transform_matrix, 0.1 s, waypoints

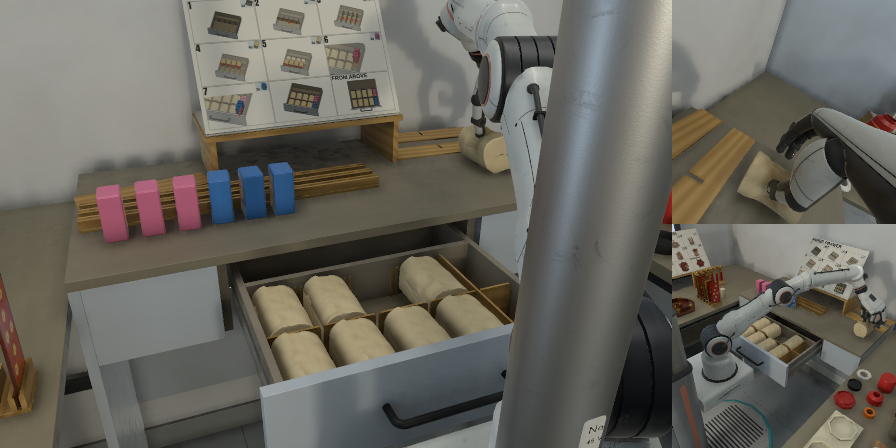R 792 -399 216, 17 0 -99, 0 -100 0, 50, tips 22 30 176, 34 101 178, 9 101 178, -14 58 93, -30 56 84. Base. Camera -231 335 583, 85 -30 -44, -34 -94 -1
matrix: 0.986 -0.002 0.167 0.792 -0.003 -1.000 0.002 -0.399 0.167 -0.003 -0.986 0.216; gripper: 0.050; thumb: 0.022 0.030 0.176; index: 0.034 0.101 0.178; middle: 0.009 0.101 0.178; ring: -0.014 0.058 0.093; little: -0.030 0.056 0.084
base: 0.000 0.000 0.000

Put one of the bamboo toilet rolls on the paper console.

matrix: 0.985 0.005 0.174 0.793 0.005 -1.000 -0.002 -0.397 0.174 0.003 -0.985 0.215; gripper: 0.074; thumb: 0.022 0.011 0.175; index: 0.034 0.112 0.178; middle: 0.009 0.112 0.178; ring: -0.014 0.057 0.094
